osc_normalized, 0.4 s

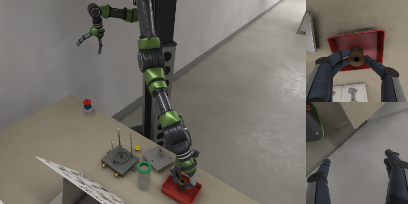R 269 -219 273, 52 0 -85, 85 0 52, 126, tips 0 -75 146, 12 74 147, -12 74 147. L 91 765 65, 0 0 -100, -34 94 0, 29, tips 0 24 145, 12 -23 146, -12 -22 146. Base. Camera 442 1222 882, -33 -73 -59, -92 38 4

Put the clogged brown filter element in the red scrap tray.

[0.000, 0.000, 0.000, 0.000, 0.000, 0.000, -1.00, 0.000, 0.000, 0.000, 0.000, 0.000, 0.000, 0.000, 0.000, 0.000, 0.000, 0.002, -0.091, 0.000, 0.000, 0.000, 0.78, 0.000, 0.000, 0.000, 0.000, 0.000, 0.000, 0.000, 0.000, 0.000, 0.000, 0.000, 0.000]
